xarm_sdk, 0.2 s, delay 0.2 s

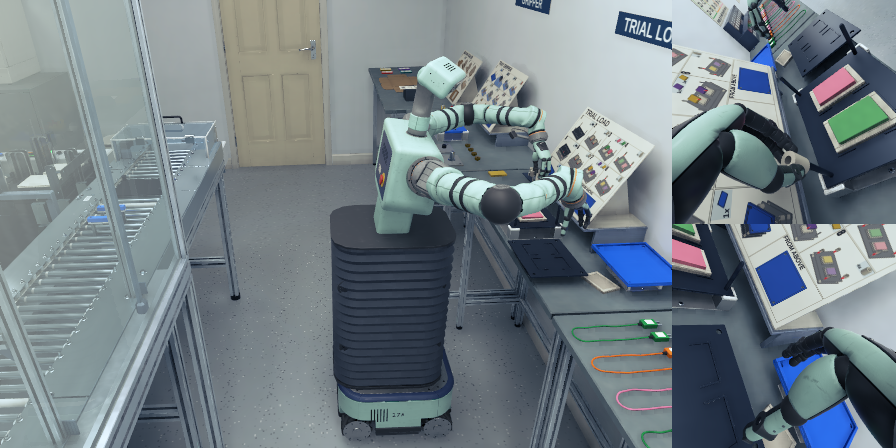R 474 -292 141, 0 0 -100, 85 52 0, 78, tips 13 -6 104, 18 85 105, 4 84 105. L 519 99 147, -1 1 -100, -26 97 1, 11, tips 13 -27 104, 18 -50 105, 3 -50 105. Base. Camera -232 -1599 877, 1 88 -47, 100 -3 -3
right.set_servo_cartesian([473.6, -292.0, 141.1, -179.8, -0.1, 121.6])
right.set_gripper_position(820)
right.move_thumb(12.8, -5.9, 104.4)
right.move_index(17.7, 85.0, 105.4)
right.move_middle(3.7, 84.1, 105.5)
left.set_servo_cartesian([518.8, 98.6, 147.4, 179.4, -0.3, -164.9])
left.set_gripper_position(111)
left.move_thumb(13.0, -27.0, 104.1)
left.move_index(18.2, -50.5, 105.0)
left.move_middle(3.3, -49.7, 105.3)
base.move(0.0, 0.0, 0.0)

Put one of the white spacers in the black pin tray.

right.set_servo_cartesian([473.6, -290.9, 141.4, -179.8, -0.1, 121.6])
right.set_gripper_position(817)
right.move_thumb(12.6, -5.5, 104.5)
right.move_index(17.7, 84.9, 105.4)
right.move_middle(3.7, 83.9, 105.5)
left.set_servo_cartesian([519.7, 93.5, 145.9, 179.8, -0.2, -165.0])
left.set_gripper_position(0)
left.move_thumb(12.9, -34.2, 102.0)
left.move_index(17.4, -45.5, 103.1)
left.move_middle(3.3, -45.7, 103.3)
base.move(0.0, -0.2, 0.0)
